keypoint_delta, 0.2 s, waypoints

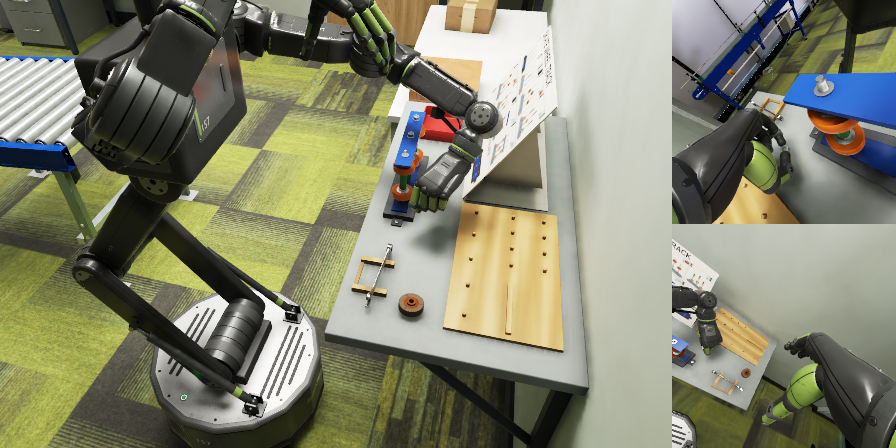R 3 318 707, 0 100 0, 96 0 -27, 96, tips 15 -12 123, 21 106 124, 4 106 125, -13 107 122, -28 104 102. L 169 742 870, -10 100 1, 76 7 64, 2, tips 18 -34 106, 19 -58 108, 7 -45 63, -10 -43 56, -22 -42 50. Base. Camera 1599, -2 67 75, 100 3 0

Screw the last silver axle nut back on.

R500500500501500500501500500 L500464500496500497503501503t500495497i501505497m500501500r500500500l500500500 B500500500
